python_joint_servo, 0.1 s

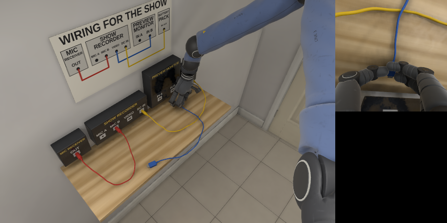R joints -1 116 -36 107 -39 14 41, 501 -800 19, 15 2 -99, 40 91 8, 2, tips 0 -17 160, 15 -1 156, -15 18 162. Torso joints 710. Base. Camera 351 42 850, 17 -67 -72, -97 -25 0
arm.servo_j([-0.025, 2.025, -0.623, 1.860, -0.679, 0.243, 0.709])
arm.gripper.move(0.002)
arm.move_thumb(0.000, -0.017, 0.160)
arm.move_index(0.015, -0.001, 0.156)
arm.move_middle(-0.015, 0.018, 0.162)
torso.move(0.710)
base.move(0.000, 0.000, 0.000)

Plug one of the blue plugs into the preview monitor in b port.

arm.servo_j([-0.030, 2.019, -0.620, 1.860, -0.679, 0.237, 0.709])
arm.gripper.move(0.000)
arm.move_thumb(0.000, -0.007, 0.153)
arm.move_index(0.015, -0.002, 0.156)
arm.move_middle(-0.015, 0.001, 0.152)
